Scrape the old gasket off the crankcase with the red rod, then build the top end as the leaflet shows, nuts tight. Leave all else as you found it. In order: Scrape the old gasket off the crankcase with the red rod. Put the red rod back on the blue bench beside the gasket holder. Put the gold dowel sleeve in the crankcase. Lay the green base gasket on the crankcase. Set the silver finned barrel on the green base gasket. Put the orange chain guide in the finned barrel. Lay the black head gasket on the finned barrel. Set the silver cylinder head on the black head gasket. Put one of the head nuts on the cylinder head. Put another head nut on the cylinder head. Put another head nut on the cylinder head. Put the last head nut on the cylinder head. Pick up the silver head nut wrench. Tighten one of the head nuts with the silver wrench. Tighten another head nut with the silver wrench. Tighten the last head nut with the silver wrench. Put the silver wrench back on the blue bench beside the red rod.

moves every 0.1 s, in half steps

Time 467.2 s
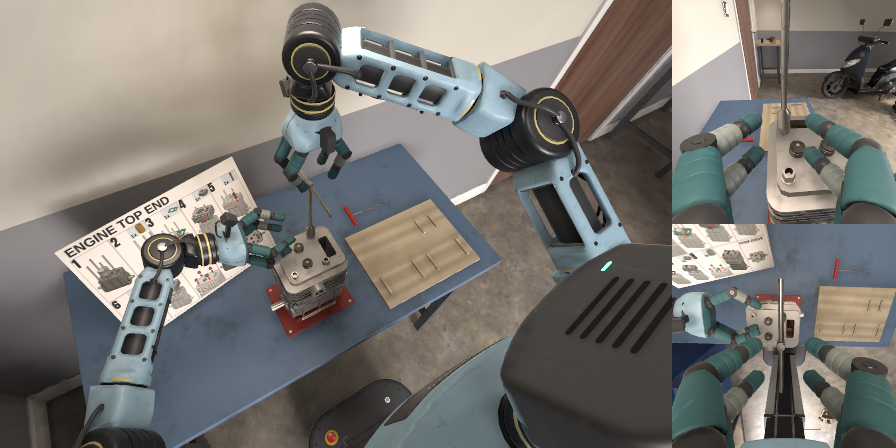C557 R496613351500600500585500552039t519472631i519528631m481528631r481472631e570579342 L481655346588526539541500409040t519528631i519472631m481472631r481528631e439638246

Rt500528502i500493505m500494506r500507506
Rt500546496i500486508m500486508r500514508
Rt500555484i500485507m500485507r500515506
Ri500489504m500488503r500512503
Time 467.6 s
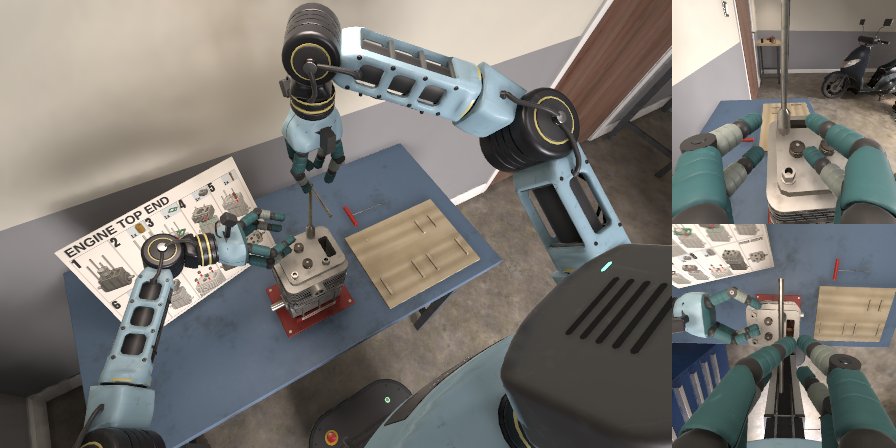C557 R496613351500600500585500552000t519511632i519521639m481519639r481481639e570579342 L481655346588526539541500409040t519528631i519472631m481472631r481528631e439638246

Rt500523487
Rt500515490m500496499r500504500
Rt498509494i500480496m500497498r500503499
Rt492500499i500478488m500498491r500503492
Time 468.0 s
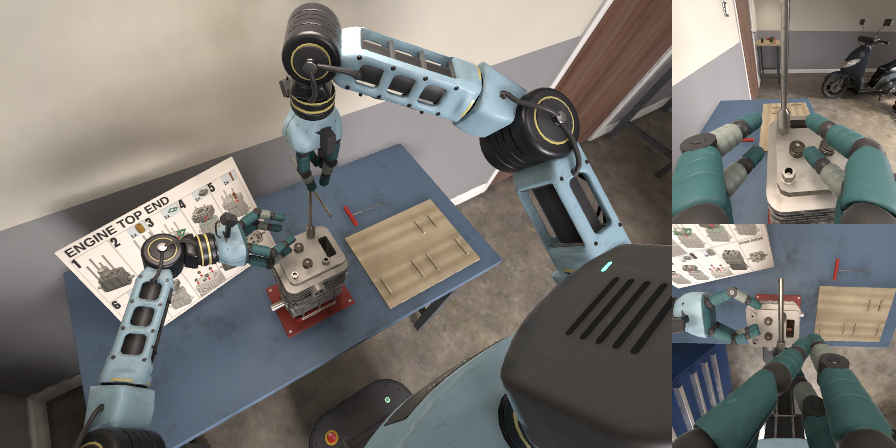C557 R496613351500600500585500552000t518518630i519529641m481511640r481489639e570579342 L481655346588526539541500409040t519528631i519472631m481472631r481528631e439638246

Rt487490502i500482475m500500477r500501478
Rt486484503i500483467m500503469r500497469
Rt490488502i500489473m500504473r500495473
Rt496494500i500496480m500504483
